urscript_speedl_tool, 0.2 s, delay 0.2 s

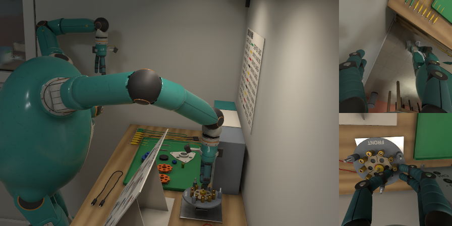R 164 601 1104, 0 100 4, 9 -4 99, 15, tips 0 -17 146, 12 16 146, -12 15 147. L -315 393 1760, 0 100 0, 34 0 -94, 126, tips 0 75 145, 12 -74 147, -12 -74 147. Base. Camera 691, 2 31 95, 100 -7 0

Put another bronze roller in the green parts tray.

speedl(in_tool([0.000, 0.000, 0.000, 0.00, 0.00, 0.00]), a=5) # right
rq_move(225) # right
set_thumb([0.000, 0.000, 0.000]) # right
set_index([0.000, 0.000, 0.000]) # right
set_middle([0.000, 0.000, 0.000]) # right
speedl(in_tool([0.000, 0.000, 0.000, 0.00, 0.00, 0.00]), a=5) # left
rq_move(0) # left
set_thumb([0.000, 0.000, 0.000]) # left
set_index([0.000, 0.000, 0.000]) # left
set_middle([0.000, 0.000, 0.000]) # left
set_base([0.000, 0.000, 0.00])
